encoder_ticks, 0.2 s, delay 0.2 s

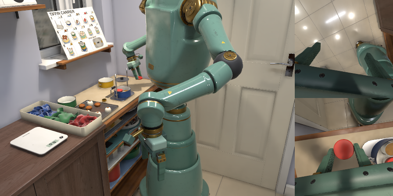R joints -55 35 33 101 92 -99 -126, 18 -495 896, -23 24 -94, 73 68 0, 48. L joints 20 62 -30 78 93 -91 30, 382 524 959, 0 0 -100, 0 -100 0, 110. Torso joints 508. Base. Camera 660 1142 1489, -36 -84 -40, -91 41 -3
1427,2446,2422,3198,3090,919,614,48,2279,2754,1703,2934,3101,1011,2387,110,508,0,0,2048

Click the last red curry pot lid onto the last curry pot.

1463,2479,2380,3337,3132,815,807,42,2279,2754,1703,2934,3101,1010,2388,110,508,0,0,2048
